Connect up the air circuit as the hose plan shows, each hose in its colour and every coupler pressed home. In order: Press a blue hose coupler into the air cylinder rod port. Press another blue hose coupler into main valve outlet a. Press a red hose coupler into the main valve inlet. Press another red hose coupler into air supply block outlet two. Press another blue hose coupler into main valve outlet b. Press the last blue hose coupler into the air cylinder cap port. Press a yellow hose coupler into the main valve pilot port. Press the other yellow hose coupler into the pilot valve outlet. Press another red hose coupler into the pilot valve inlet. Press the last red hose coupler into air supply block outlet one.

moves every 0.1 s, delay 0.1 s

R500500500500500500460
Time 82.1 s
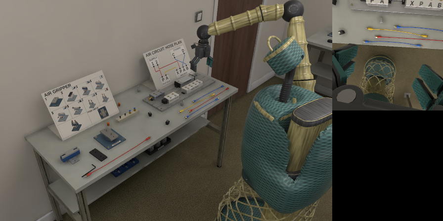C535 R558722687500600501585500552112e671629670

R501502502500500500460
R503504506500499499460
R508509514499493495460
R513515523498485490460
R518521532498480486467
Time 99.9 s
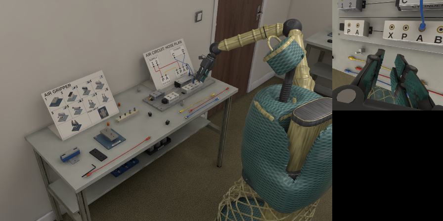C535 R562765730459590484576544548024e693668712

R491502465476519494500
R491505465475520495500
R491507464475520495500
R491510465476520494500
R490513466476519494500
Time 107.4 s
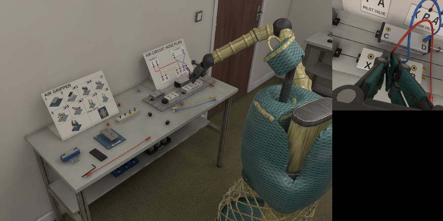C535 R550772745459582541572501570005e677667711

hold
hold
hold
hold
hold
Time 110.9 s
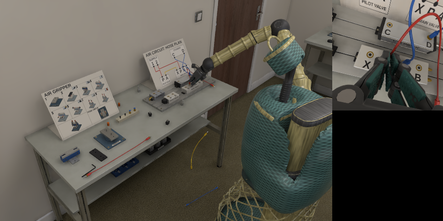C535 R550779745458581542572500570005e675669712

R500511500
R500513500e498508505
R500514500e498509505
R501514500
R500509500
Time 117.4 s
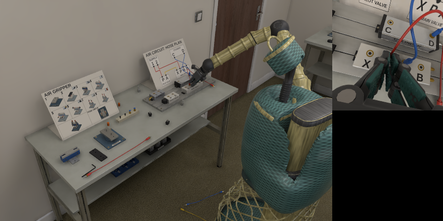C535 R550781745459581541571501570005e675670712

hold
hold
hold
hold
hold
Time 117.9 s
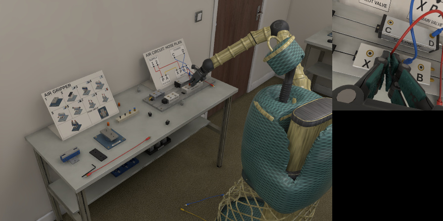C535 R550781745459581541571501570005e675670712

hold
hold
hold
hold
hold
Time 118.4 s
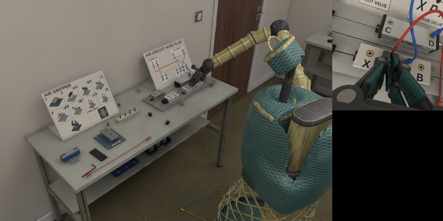C535 R550781745459581541571501570005e675670712

hold
hold
hold
hold
hold
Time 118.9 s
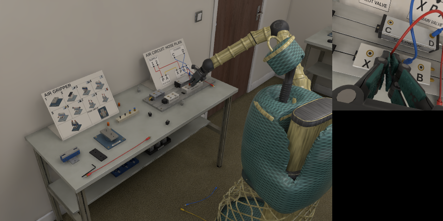C535 R550781745459581541571501570005e675670712

hold
hold
hold
hold
hold
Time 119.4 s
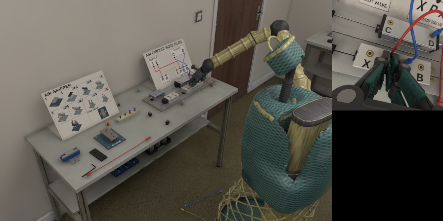C535 R550781745459581541571501570005e675670712

hold
hold
hold
hold
hold
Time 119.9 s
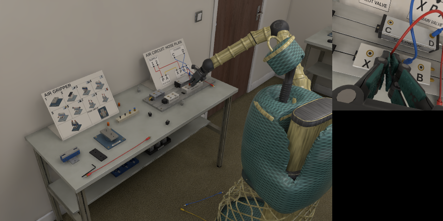C535 R550781745459581541571501570005e675670712

hold
hold
hold
hold
hold
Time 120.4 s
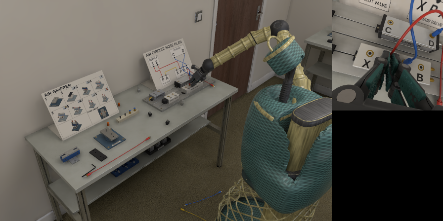C535 R550781745459581541571501570005e675670712

hold
hold
hold
hold
hold
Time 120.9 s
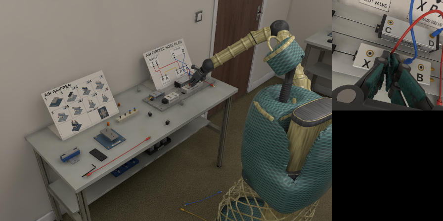C535 R550781745459581541571501570005e675670712

hold
hold
hold
hold
hold
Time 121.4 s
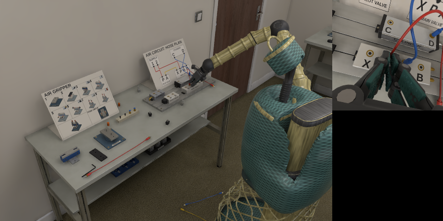C535 R550781745459581541571501570005e675670712

hold
hold
hold
hold
hold
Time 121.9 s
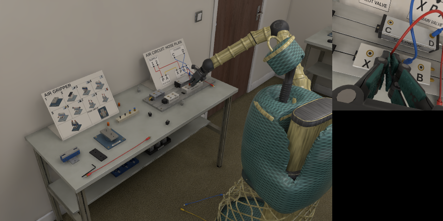C535 R550781745459581541571501570005e675670712

hold
hold
hold
hold
hold
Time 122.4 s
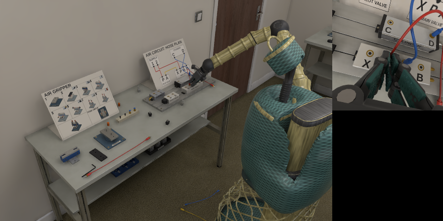C535 R550781745459581541571501570005e675670712

hold
hold
hold
hold
hold
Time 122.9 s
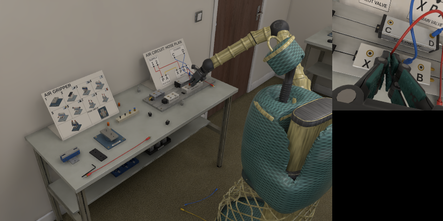C535 R550781745459581541571501570005e675670712

hold
hold
hold
hold
hold
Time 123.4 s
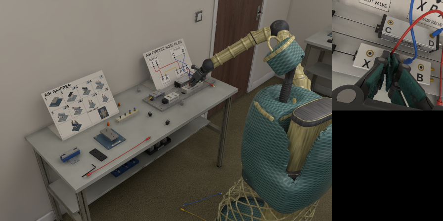C535 R550781745459581541571501570005e675670712

hold
hold
hold
hold
hold
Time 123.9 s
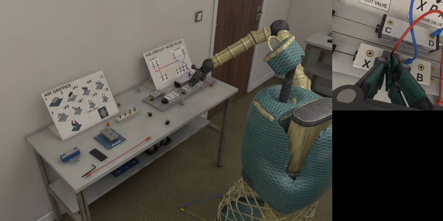C535 R550781745459581541571501570005e675670712

hold
hold
hold
hold
hold
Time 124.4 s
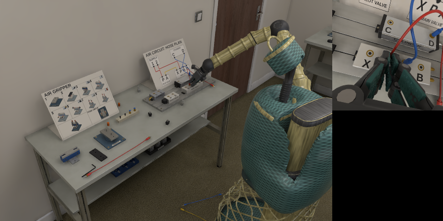C535 R550781745459581541571501570005e675670712

hold
hold
hold
hold
hold
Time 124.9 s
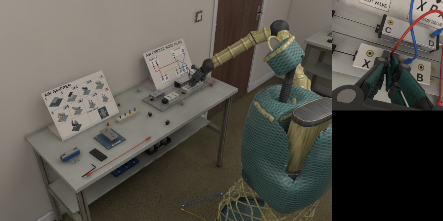C535 R550781745459581541571501570005e675670712

hold
hold
hold
hold
hold
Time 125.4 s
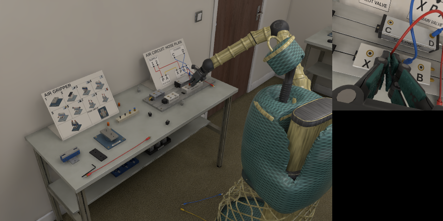C535 R550781745459581541571501570005e675670712

hold
hold
hold
hold
hold
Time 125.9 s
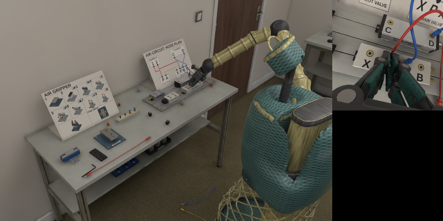C535 R550781745459581541571501570005e675670712

hold
hold
hold
hold
hold
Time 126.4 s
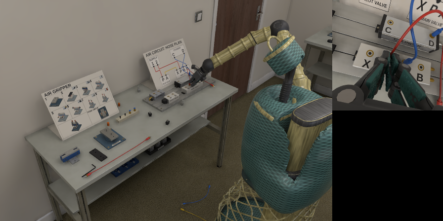C535 R550781745459581541571501570005e675670712

hold
hold
hold
hold
hold
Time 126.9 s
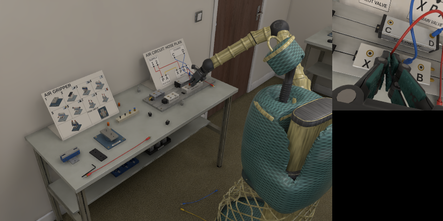C535 R550781745459581541571501570005e675670712

hold
hold
hold
hold
hold
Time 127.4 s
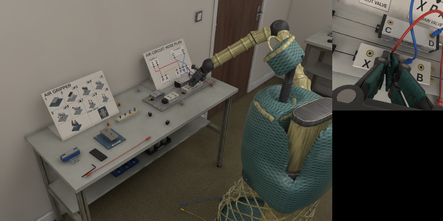C535 R550781745459581541571501570005e675670712

hold
hold
hold
hold
hold
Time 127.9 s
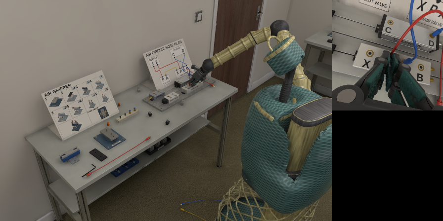C535 R550781745459581541571501570005e675670712

hold
hold
hold
hold
hold
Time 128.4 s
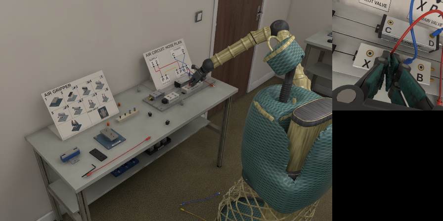C535 R550781745459581541571501570005e675670712

hold
hold
hold
hold
hold
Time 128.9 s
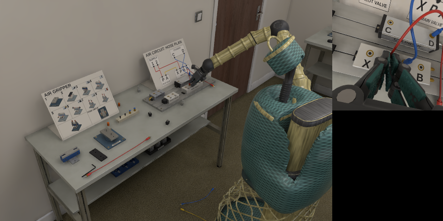C535 R550781745459581541571501570005e675670712

hold
hold
hold
hold
hold
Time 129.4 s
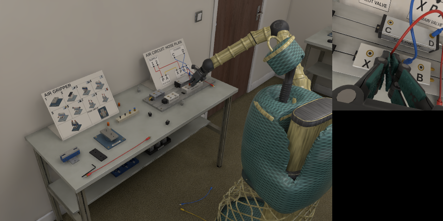C535 R550781745459581541571501570005e675670712

hold
hold
hold
hold
hold
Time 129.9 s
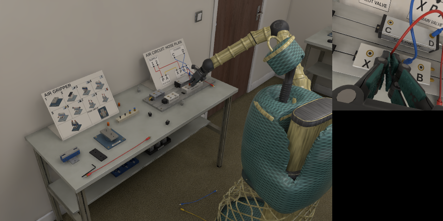C535 R550781745459581541571501570005e675670712

hold
hold
hold
hold
hold
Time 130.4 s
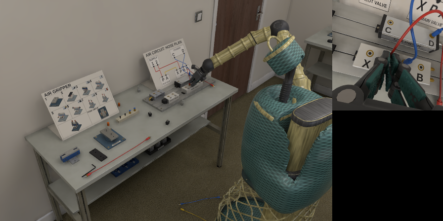C535 R550781745459581541571501570005e675670712

hold
hold
hold
hold
hold
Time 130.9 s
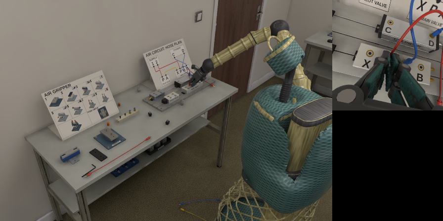C535 R550781745459581541571501570005e675670712

hold
hold
hold
hold
hold
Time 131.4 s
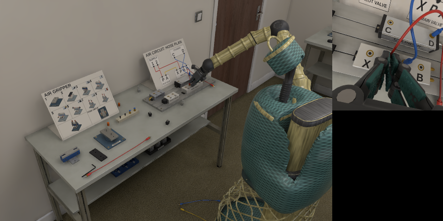C535 R550781745459581541571501570005e675670712

hold
hold
hold
hold
hold
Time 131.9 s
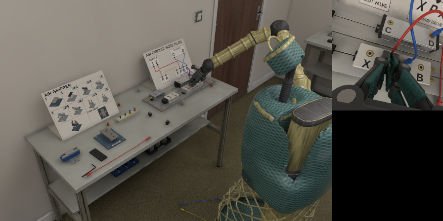C535 R550781745459581541571501570005e675670712

hold
hold
hold
hold
hold
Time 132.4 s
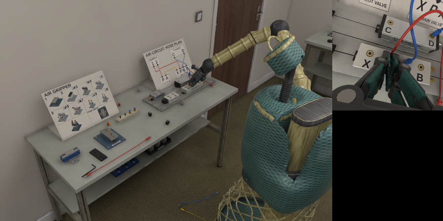C535 R550781745459581541571501570005e675670712

hold
hold
hold
hold
hold
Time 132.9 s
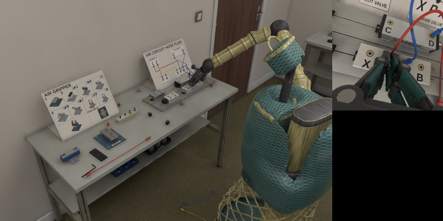C535 R550781745459581541571501570005e675670712

hold
hold
hold
hold
hold
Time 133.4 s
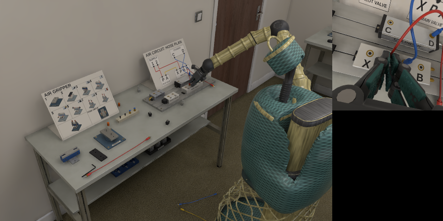C535 R550781745459581541571501570005e675670712

hold
hold
hold
hold
hold
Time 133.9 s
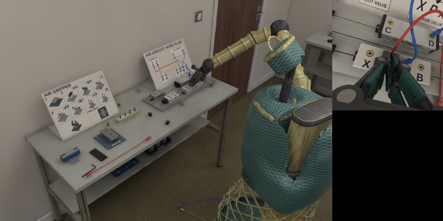C535 R550781745459581541571501570005e675670712

hold
hold
hold
hold
hold
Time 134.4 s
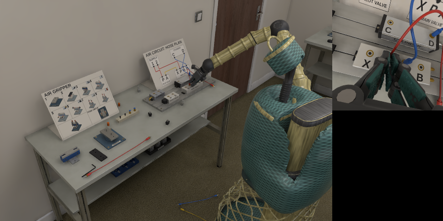C535 R550781745459581541571501570005e675670712

hold
hold
hold
hold
hold
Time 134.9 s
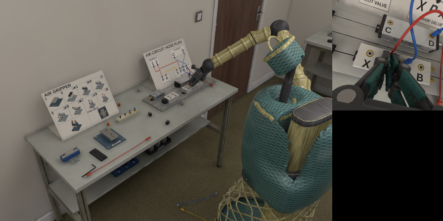C535 R550781745459581541571501570005e675670712

hold
hold
hold
hold
hold
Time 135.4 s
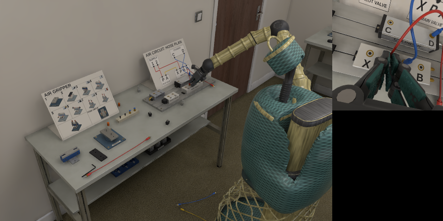C535 R550781745459581541571501570005e675670712

hold
hold
hold
hold
hold
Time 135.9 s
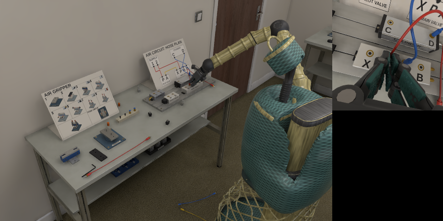C535 R550781745459581541571501570005e675670712

hold
hold
hold
hold
hold
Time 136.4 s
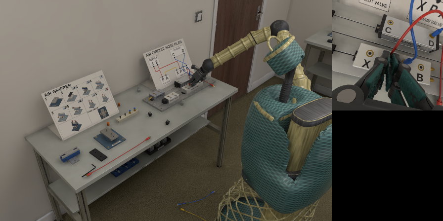C535 R550781745459581541571501570005e675670712

hold
hold
hold
hold
hold
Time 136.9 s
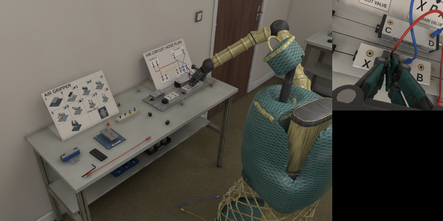C535 R550781745459581541571501570005e675670712

hold
hold
hold
hold
hold
